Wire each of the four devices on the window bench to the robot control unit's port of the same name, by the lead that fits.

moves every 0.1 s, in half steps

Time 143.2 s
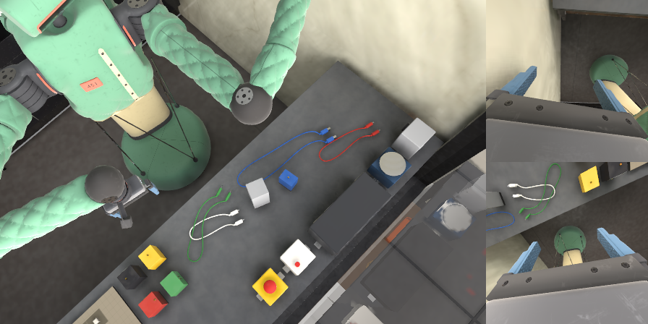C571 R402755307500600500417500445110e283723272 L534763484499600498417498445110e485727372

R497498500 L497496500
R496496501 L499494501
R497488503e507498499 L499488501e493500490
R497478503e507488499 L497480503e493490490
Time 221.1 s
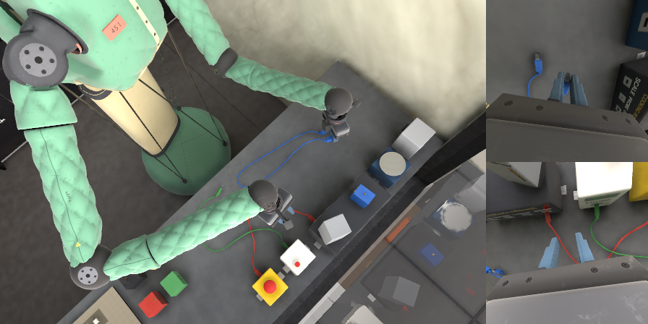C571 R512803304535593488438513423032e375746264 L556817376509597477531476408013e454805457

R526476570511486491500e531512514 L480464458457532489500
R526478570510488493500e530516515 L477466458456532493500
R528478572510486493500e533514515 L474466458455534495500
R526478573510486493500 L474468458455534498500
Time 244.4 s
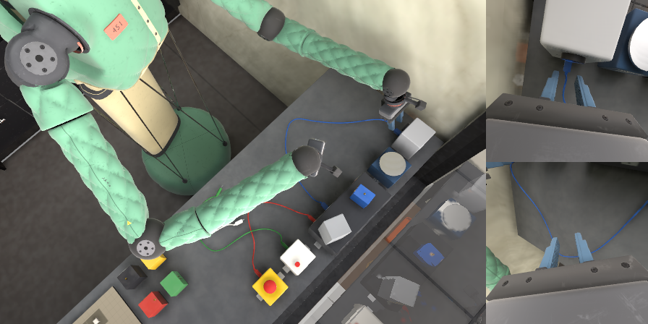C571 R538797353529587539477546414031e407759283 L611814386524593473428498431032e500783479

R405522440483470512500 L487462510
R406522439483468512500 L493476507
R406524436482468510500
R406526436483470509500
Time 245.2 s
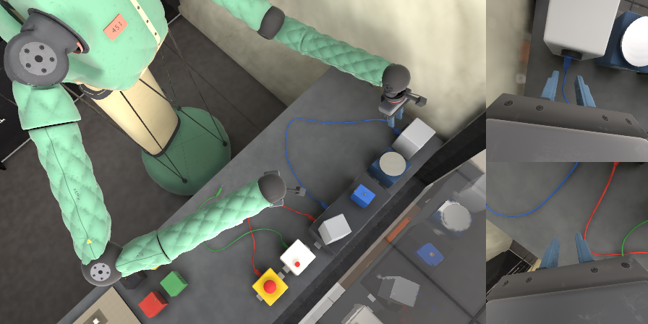C571 R500809327506597522513521403031e382747266 L610811387524593473428498431032e500782481

R412532439480472506500
R412534439480472503500
R416534443482472502500
R420534444482474502500
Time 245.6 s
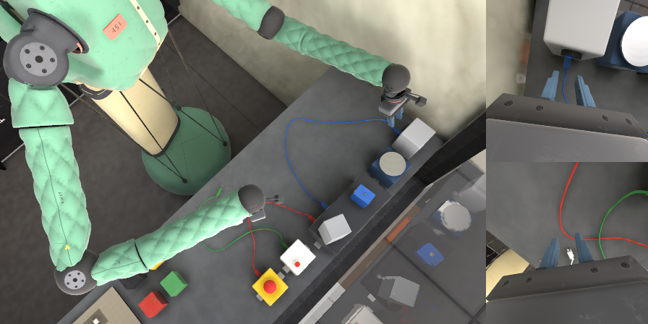C571 R482817314501600509532508406031e368741261 L610811387524593473428498431032e500782481

R429530453484478502500e460476486
R444524462487482502500
R457516469489486500500 L500498503
R476508485
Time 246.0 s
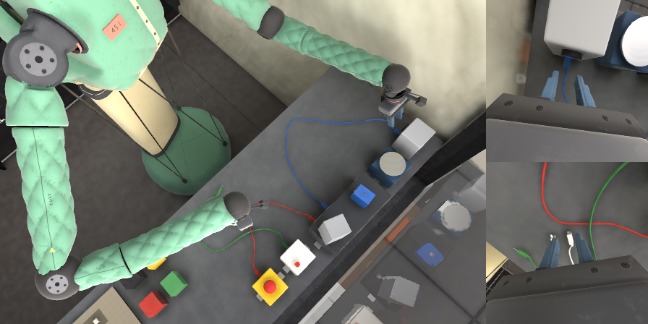C571 R471822306500600501543501410031e358736258 L610811387524593473428498431032e500782481

hold
R500498503
hold
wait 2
R499496504 L499496504
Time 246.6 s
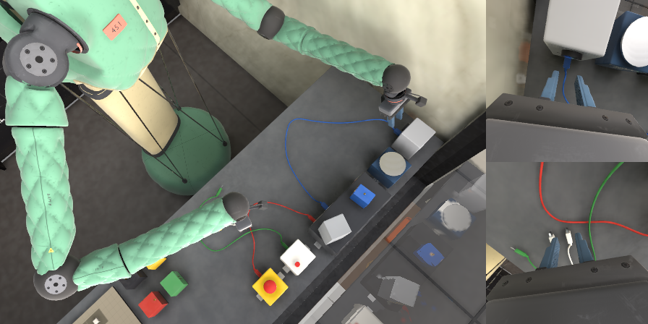C571 R471823305500600501543501410031e357736258 L610811387524593473428498431032e500782481

R500496506 L500496506
R500496506
hold
hold
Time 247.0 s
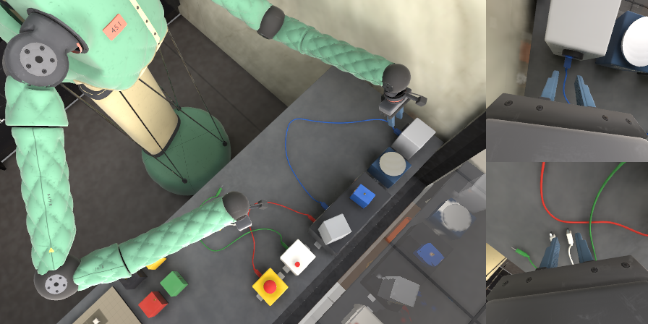C571 R471823306500600501543501410031e358736258 L611811387524593473428498431032e500782481

R500512500
R501528499500498500500
R501536499
R500534500
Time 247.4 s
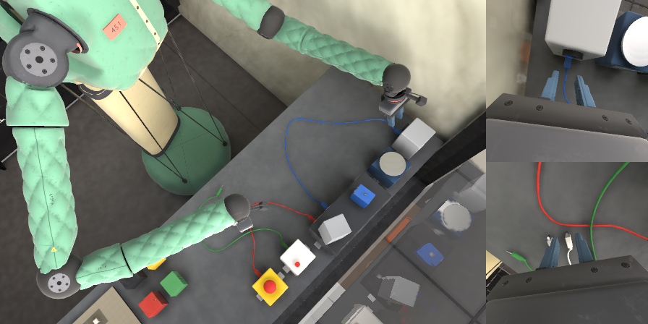C571 R471828305500600501544501410031e358738259 L611811387524593473428498431032e500782481

R499532501
R497526503
R499514501
hold
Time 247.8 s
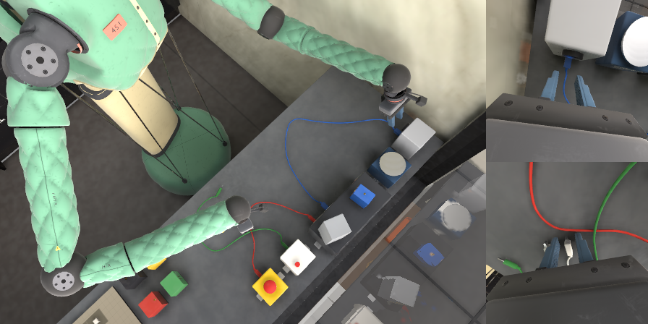C571 R471834305500600501544501410031e359741260 L611811387524593473428498431032e500782481

hold
hold
R500496503500500500469 L499498501500500500505
hold
hold
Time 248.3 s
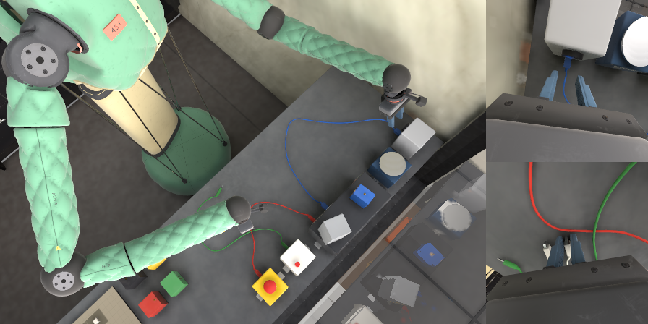C571 R471833305500600501544501410010e359741260 L611811387524593473428498431037e500782481

L499496504500500500497
hold
hold
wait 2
R497484503
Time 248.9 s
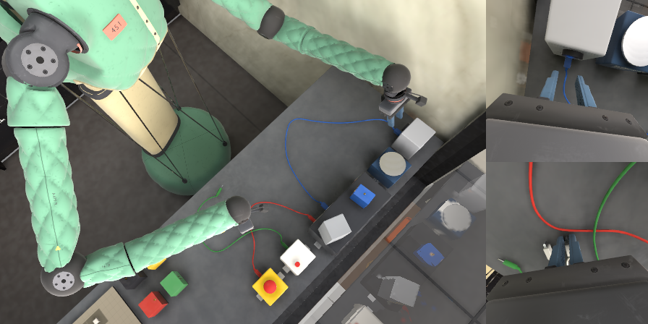C571 R471833305500600501544501410010e359741260 L610811387524593473428498431034e500782481

R497458503
R489430497499502499500
R473408490500506500500
R456400485500508500500
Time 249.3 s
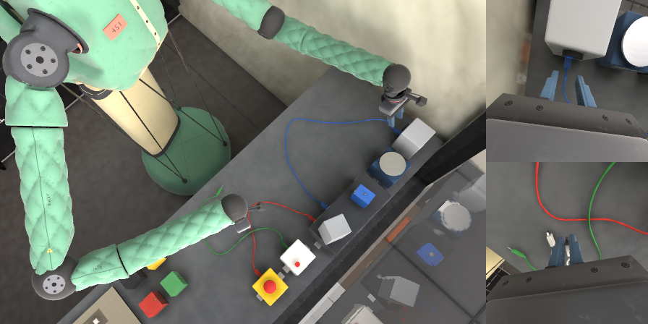C571 R469821304500600500542500409010e355735257 L611811387524593473428498431034e500782481

R443398481499510501500e453440476
R439400479499512501500e449436478
R440400481501514501500
R443398481501514501500
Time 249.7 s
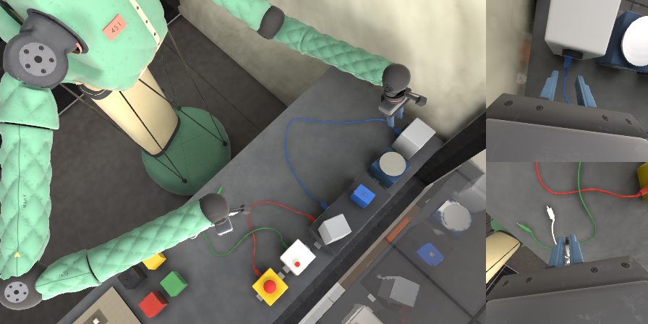C571 R457801300500600500535500406010e342721253 L610810387524593473428498431034e500782481

R449396484500514500500
R456396488501512499500
R460390489501512499500
R467388490501512499500
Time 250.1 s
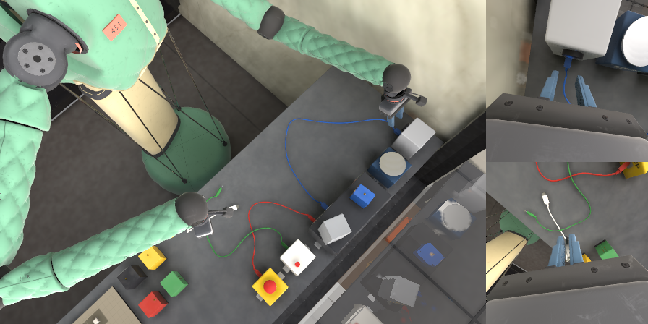C571 R447779296502600501526500403010e329708251 L610811387524593473428498431034e500782481

R472384492500514497500
R476382493501514496500
R480386497501512496500
R489384503501512496500
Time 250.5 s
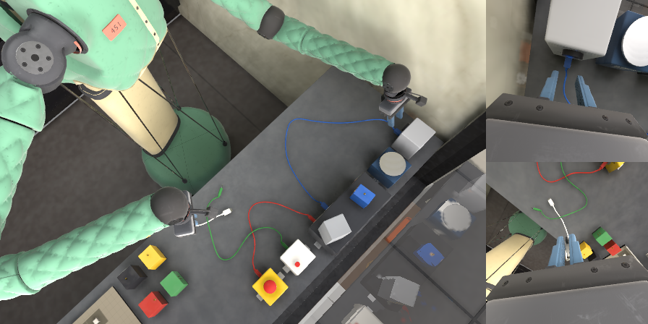C571 R442755294505600501517500401010e321697251 L610810387524593473428498431034e500782481

R502388513501514496500
R522392527500516494500e544496490
R542406543500516494500
R561426557500516494500
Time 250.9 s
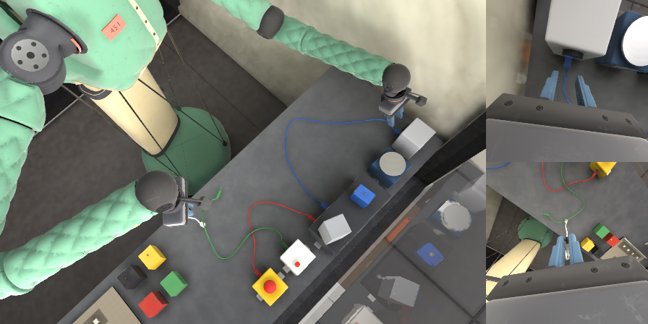C571 R446734299509600500506500400010e326694250 L610810388524593473428498431034e500782481

R574448570501516496500
R581470574500514494500 L491496497499500501500
R584484577500512494500 L474490489497500503500
R584492580500512494500 L456484482496500504500
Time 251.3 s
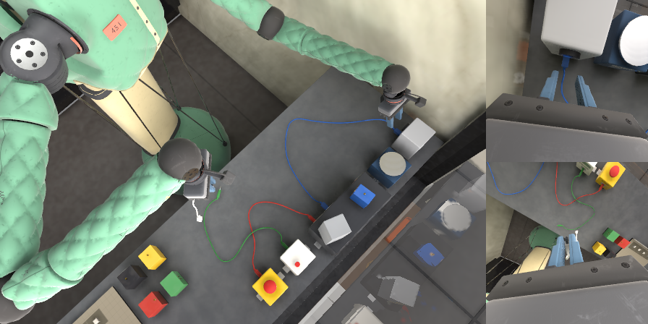C571 R463727313512599500495500400010e353703248 L609810386523593472428497431034e499783480

R583494578501512496500 L449482478496500504500
R584500577501514496500e636534521 L442480474494500506500
R587508574504516496500 L436478471493500507500
R588522573511516494500 L430480468493500507500
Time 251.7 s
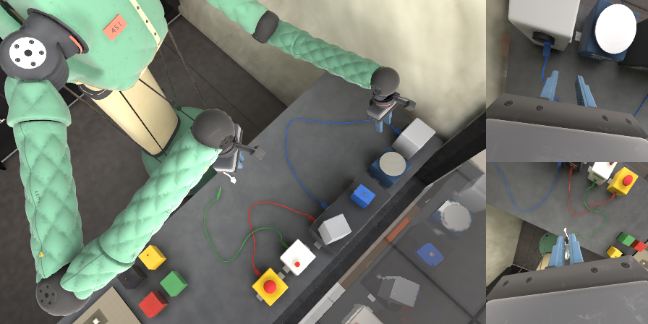C571 R481727328515599500485502401010e381710252 L597807381519593469428492431034e494787479

R587538565518518496500 L430478465493502507500
R578556549525522494500 L427480465493502507500
R565576528535524493500 L429480467493500507500
R554594511541524490500 L426480467493500507500
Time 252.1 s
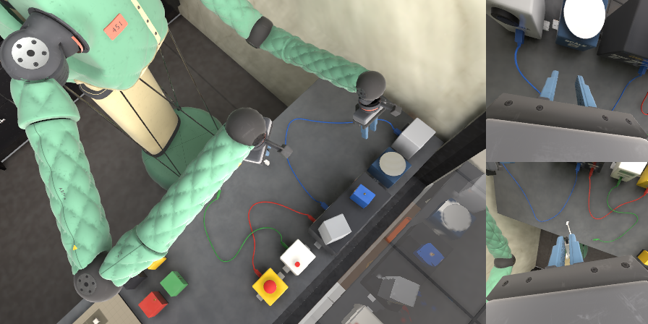C571 R498739338519597515471520406010e391722257 L583803373515592464428485432034e488791477

R542600497542524488500 L427480465493500507500
R538604493544522487500 L427480465493500507500
R537604491544522484500e437574519 L430484468494500509500
R540606491544522481500e438574523 L430484468494500509500
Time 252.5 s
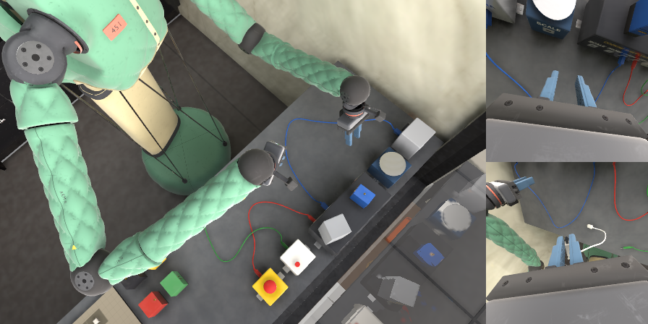C571 R507760338531587540460550423010e380738261 L568800366510591460429478433034e481796474

R537600491542520480500 L432484467493500507500
R535602490541520478500 L429486467493502507500
R535604490539522477500 L426484467493502507500
R534598488535520476500 L429484467493500507500
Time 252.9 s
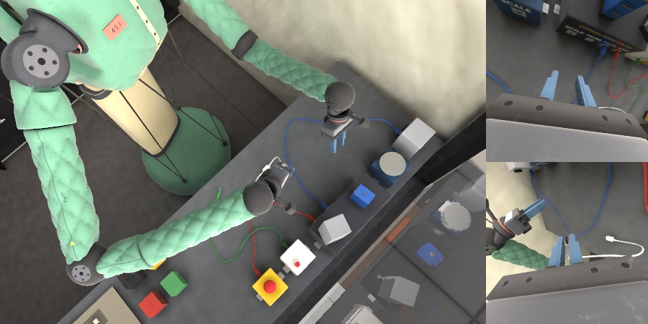C571 R515782336548566557459575447010e368753267 L553797359506590456430472434034e474799470

R532592490534518474500 L428488468493500507500
R527578487527516476500 L426488467493500507500
R518560490520514480500 L429488467493500507500
R511536491513510487500 L427488465493500507500
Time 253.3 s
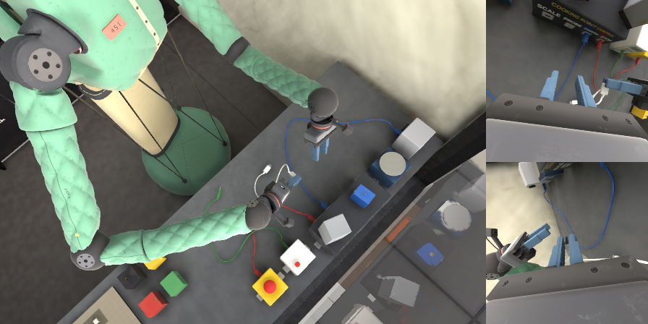C571 R521798333564545562468589468010e361768278 L538795351501587452432465435034e466802465

R504516499 L427488465493500507500
L425490465493500507500e457510464
R499498501 L423494464494502509500
L435504464493502507500
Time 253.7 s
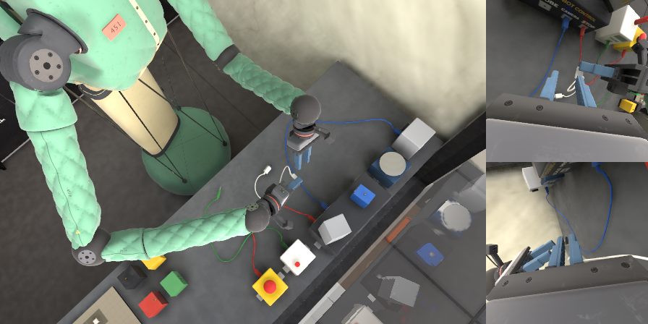C571 R522800333566542562470591471010e360771280 L523793343497585448434459437034e456805460

L457520467496500504500
L480532472
L494534475
L498528484
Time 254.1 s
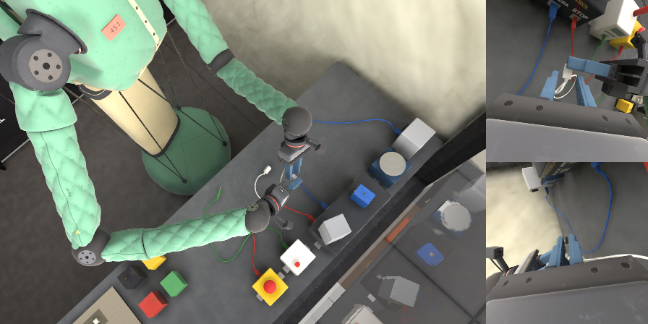C571 R522801333566542562469591471010e361771280 L517799336495584446435457438034e451806457

hold
L499500501
hold
hold
L499496501499500501466
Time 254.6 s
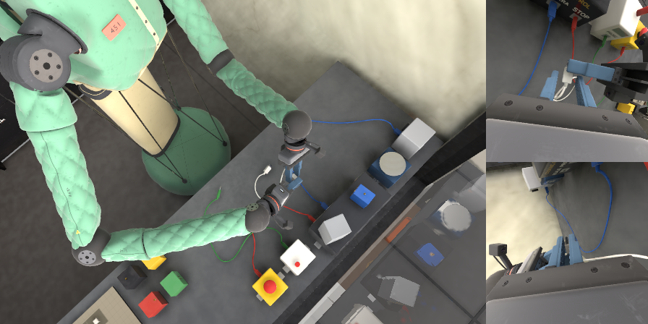C571 R522800333566542562469591471010e361771280 L517801335495584446435457438034e451806457

hold
L500498503500500500500
hold
hold
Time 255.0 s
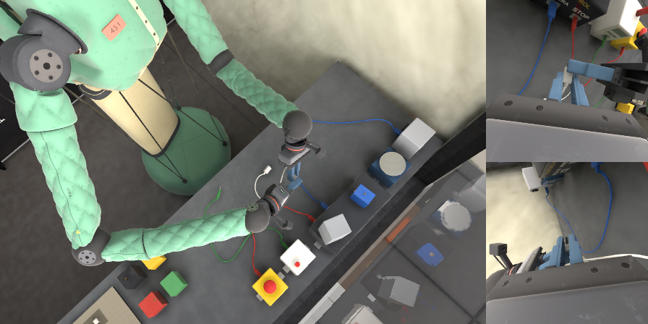C571 R522801333566542562470591471010e360771280 L517801335495584446435456438016e451806457

hold
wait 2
R499496501500500500523
hold
hold
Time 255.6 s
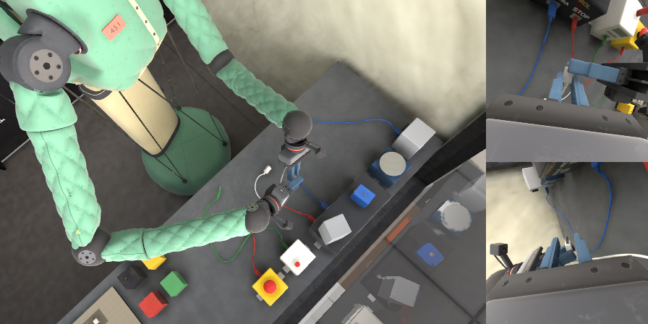C571 R522800332566542562470591471033e360771280 L517801335495584446435456438016e451806457

hold
R499496504
hold
R491492497
R477484483
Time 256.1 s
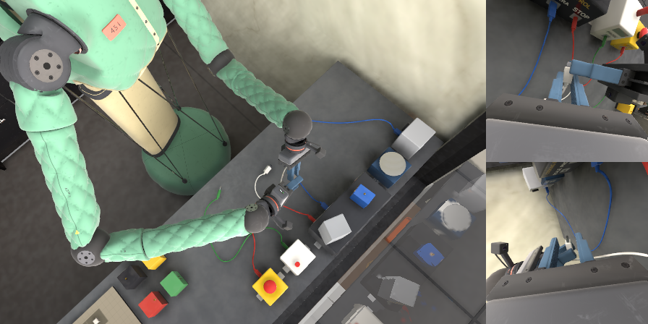C571 R521800332566542562469591471033e360770280 L517801335495584446435456438016e451806457

R464476468494504503500e474468472 L497496503
R456470457483510509500
R457468458472514514500 L511496506503500497500
R467476465466516517500 L534498511507500493500
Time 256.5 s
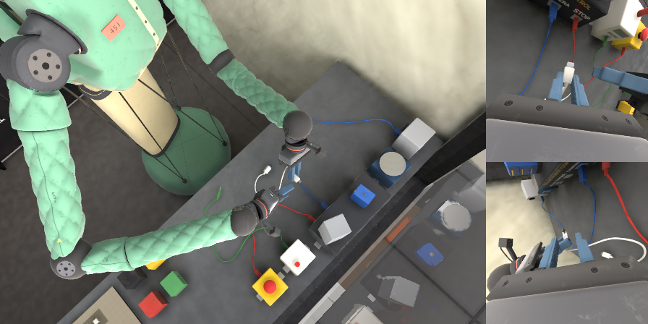C571 R512795323567555551461584462033e353759271 L518801336496585447434458437016e452806457

R477482475465518519500 L562504519511500489500
R481484479466516517500 L585512525515500484500
R484484482469514514500 L599520527518500479500
R487488485475510512500 L601530529520500477500
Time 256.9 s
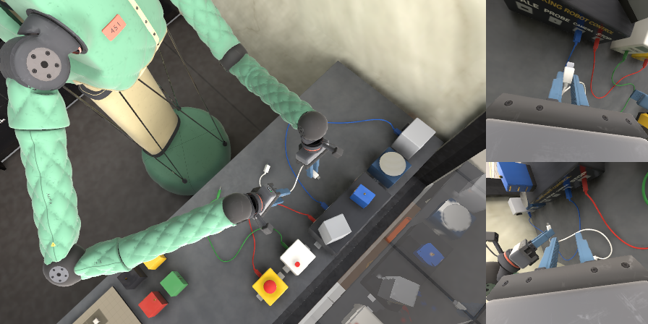C571 R509792318564571529447568449033e352752266 L537805340507590458430474434016e464802459

R489492492483506506500 L594542527520500477500
L589552526521500479500
L579558519518500481500
L568558508514500483500
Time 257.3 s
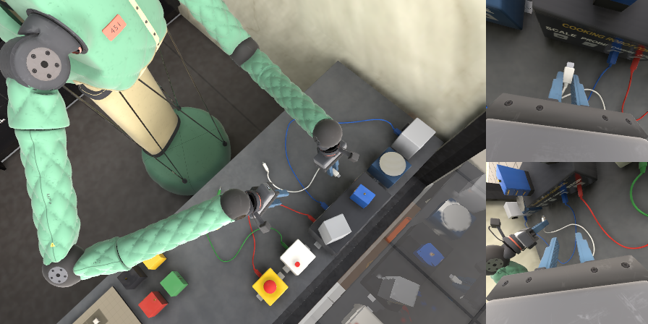C571 R508792317563574524445565447033e352751265 L554817344519594470427493432016e475797462

L549552495508500489500
L534542488
L517526488
L503510494
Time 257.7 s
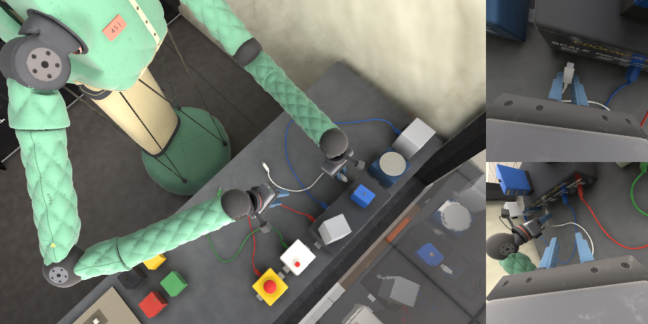C571 R508792317563574524445565447033e353751265 L561825341522594473427498432016e478795459

hold
hold
L500496503
L504496501
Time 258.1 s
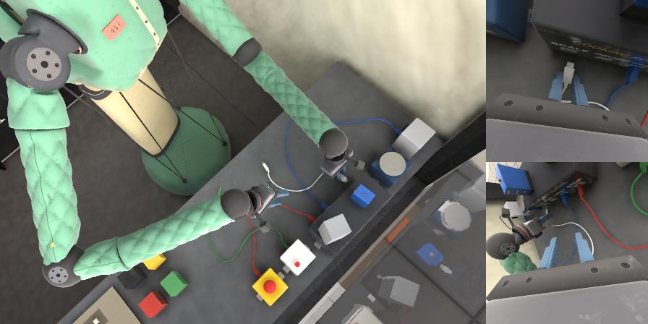C571 R508792317563573524445565447033e353751265 L561825341523594473427498431016e478795459

L511496503
L514496500501498499500
L513496498
L507496496500500500500
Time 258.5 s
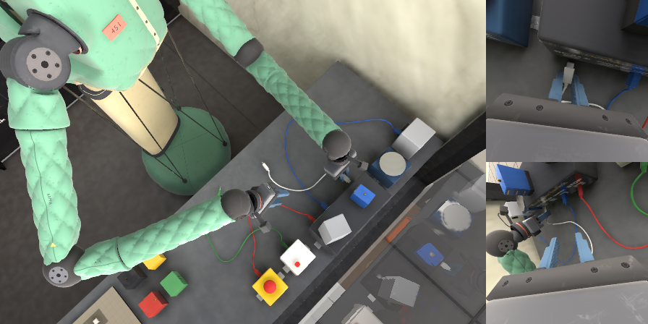C571 R508792317563574524445565447033e353751265 L564825340523594474428498431016e479793458

hold
hold
hold
L501498501
L504498499
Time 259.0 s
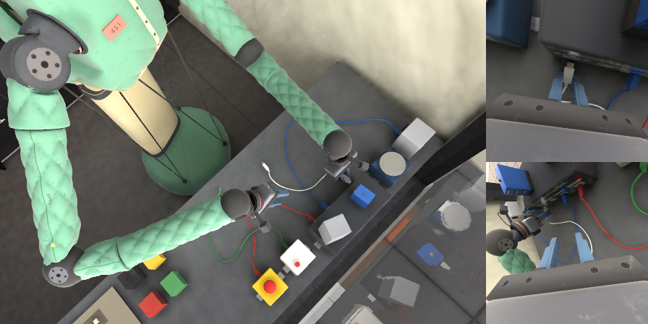C571 R508792317563573524445565447033e353751265 L564825340523594473428498431016e480793457

L508496494
L511496491
L508496494
hold
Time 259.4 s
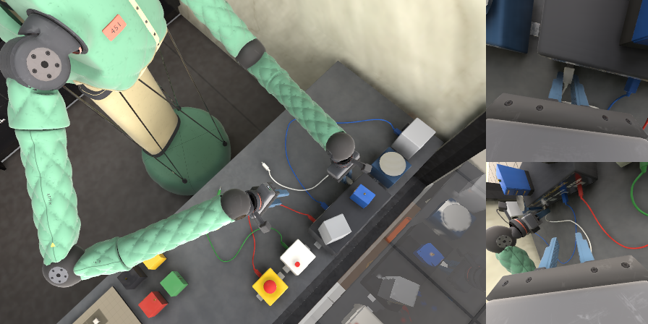C571 R508792317563573524445565447033e353751265 L566825339523594474428498431016e481792455

hold
L503496497
L506496494
L506496494
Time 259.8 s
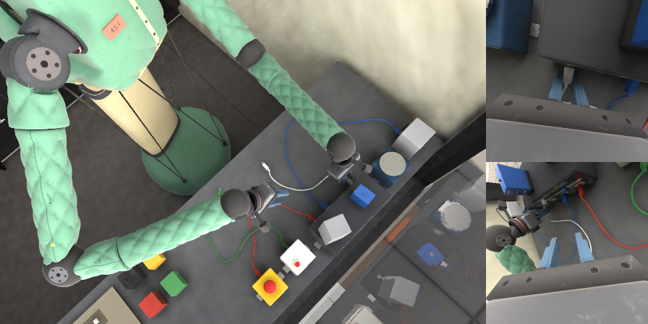C571 R508792317563573524445565447033e353751265 L566825338522594474428498431016e481791455

L506496494
hold
hold
hold
L497496503
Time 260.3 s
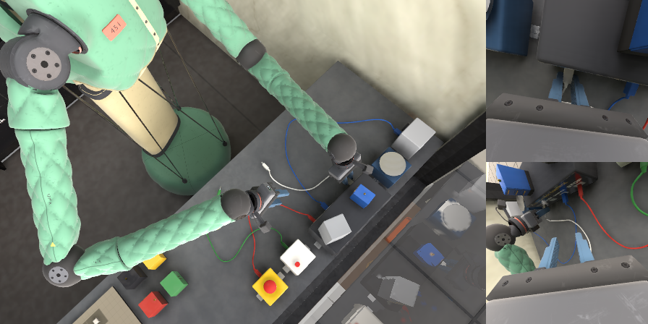C571 R508792317563573524445565447033e353751265 L567825338522594474428498431016e482791454

L496496504
L494496506
hold
hold
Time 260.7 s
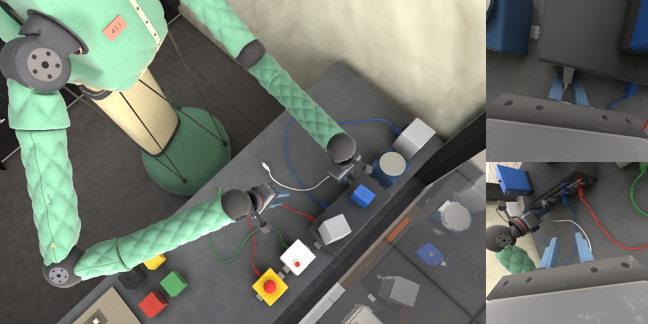C571 R508792317563574524445565447033e352751265 L567825338523593473428498431016e481791455

L497494503500500500500
hold
hold
hold
L499496504
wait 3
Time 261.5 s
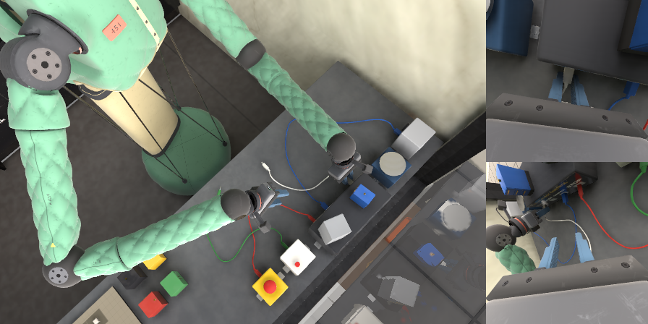C571 R508792317563573524445565447033e352751265 L567825338523594473428498431016e481791455

R494500511499490504503 L497496503500500500517
R490502518497476506500
R488502527494462506497
R483506534493452507500 L499494504
